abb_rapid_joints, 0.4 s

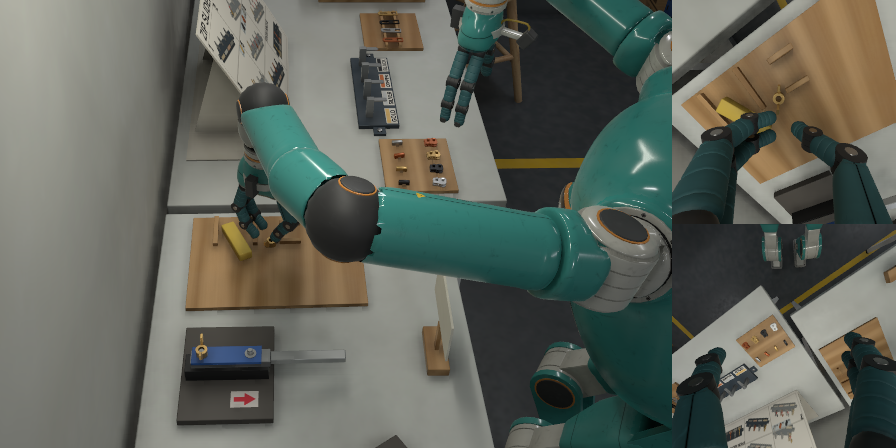R joints 126 50 -50 113 116 -111 10, 368 -53 242, 0 0 -100, 0 100 0, 126, tips 0 -75 146, 12 74 147, -12 74 147. L joints 127 66 -98 88 -73 78 -138, 580 216 64, 0 0 -100, -100 6 0, 16, tips 0 17 145, 12 -16 146, -12 -16 146. Torso joints 363. Camera 79 996 971, 32 -65 -69, -88 -47 3
T_ROB_R: MoveAbsJ [126.3,49.9,-50.3,113.4,116.1,-110.9,9.8], vmax, fine, tool0;
T_ROB_R: g_MoveTo 126.1;
T_ROB_R: Set_thumb [0.0,-74.9,145.6];
T_ROB_R: Set_index [11.5,73.6,146.7];
T_ROB_R: Set_middle [-11.5,73.6,146.7];
T_ROB_L: MoveAbsJ [127.0,65.6,-98.2,87.6,-73.3,78.4,-138.0], vmax, fine, tool0;
T_ROB_L: g_MoveTo 15.6;
T_ROB_L: Set_thumb [0.0,16.5,145.2];
T_ROB_L: Set_index [11.5,-16.4,146.2];
T_ROB_L: Set_middle [-11.5,-15.9,146.0];
Set_torso [362.5];

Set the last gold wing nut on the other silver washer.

T_ROB_L: MoveAbsJ [126.5,62.1,-99.0,86.2,-73.4,76.7,-136.7], vmax, fine, tool0;
T_ROB_L: g_MoveTo 9.6;
T_ROB_L: Set_thumb [0.0,13.7,144.9];
T_ROB_L: Set_index [11.5,-14.3,145.7];
T_ROB_L: Set_middle [-11.5,-14.4,145.5];
